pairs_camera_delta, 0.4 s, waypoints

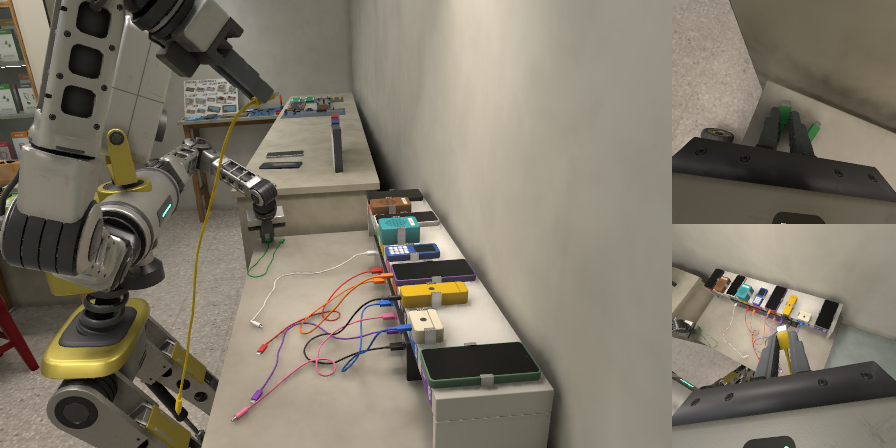R -97 -164 598, 60 47 65, 61 26 -75, 15. L -215 44 1534, -6 63 77, 97 -13 18, 15. Base. Camera 610, -6 -93 -37

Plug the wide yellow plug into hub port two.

R: position x=-1 y=-9 z=-1 rotation rx=-0.1 ry=+0.0 rz=-0.1 grip=-15 | L: position x=+0 y=+0 z=+0 rotation rx=+0.5 ry=+0.0 rz=-0.2 grip=-15 | base forward=+0 left=+0 turn_left=-0.1
